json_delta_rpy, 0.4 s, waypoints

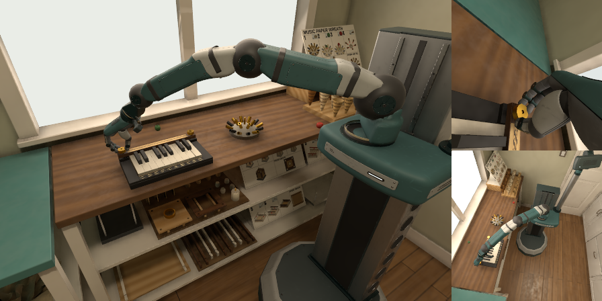R 634 -530 71, -9 -17 -98, 88 -48 0, 17, tips 12 31 123, 23 64 125, 6 62 125. Base. Camera 715 357 574, -42 -73 -54, -87 50 0

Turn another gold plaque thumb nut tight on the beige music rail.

{"arm": {"position": {"x": -1.0, "y": -1.7, "z": 0.0}, "rotation": {"roll": 5.1, "pitch": -3.1, "yaw": -8.1}, "grip": 0.00, "thumb": {"thumb_x": 8.4, "thumb_y": 35.0, "thumb_z": -17.0}, "index": {"index_x": -2.7, "index_y": -19.0, "index_z": -7.5}, "middle": {"middle_x": -0.7, "middle_y": -19.1, "middle_z": -9.5}}, "base": {"forward": 0.5, "left": 0.0, "turn_left": 0.0}}
